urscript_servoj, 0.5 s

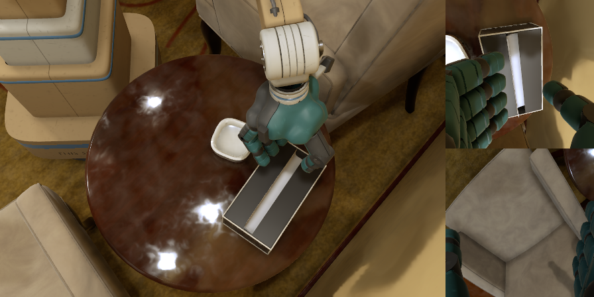R joints 80 -3 37 13 -110 -65, 679 1 981, 0 0 -100, 0 100 0, 156, tips 0 -96 181, 43 93 184, 14 93 184, -14 93 184, -43 93 184. L joints 16 52 77 45 -84 -137, 517 605 766, 19 12 -98, 65 73 21, 48, tips 0 45 180, 43 -29 183, 14 -29 183, -14 -29 183, -43 -29 183. Torso joints 478. Camera 806 474 1552, -35 1 -94, 3 100 -1
servoj([1.3979, -0.0461, 0.6529, 0.2273, -1.9161, -1.1350]) # right
rq_move(0) # right
set_thumb([0.000, -0.096, 0.181]) # right
set_index([0.043, 0.093, 0.184]) # right
set_middle([0.014, 0.093, 0.184]) # right
set_ring([-0.014, 0.093, 0.184]) # right
set_little([-0.043, 0.093, 0.184]) # right
servoj([0.2775, 0.9055, 1.3470, 0.7795, -1.4629, -2.3993]) # left
rq_move(176) # left
set_thumb([0.000, 0.045, 0.180]) # left
set_index([0.043, -0.029, 0.183]) # left
set_middle([0.014, -0.029, 0.183]) # left
set_ring([-0.014, -0.029, 0.183]) # left
set_little([-0.043, -0.029, 0.183]) # left
set_torso([0.478])

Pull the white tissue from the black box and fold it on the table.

servoj([1.3953, -0.0464, 0.6607, 0.2275, -1.9224, -1.1335]) # right
servoj([0.4977, 0.8331, 0.9694, 0.7527, -1.5761, -2.5173]) # left
rq_move(212) # left
set_thumb([0.000, 0.027, 0.178]) # left
set_index([0.043, -0.021, 0.182]) # left
set_middle([0.014, -0.021, 0.182]) # left
set_ring([-0.014, -0.021, 0.182]) # left
set_little([-0.043, -0.021, 0.182]) # left
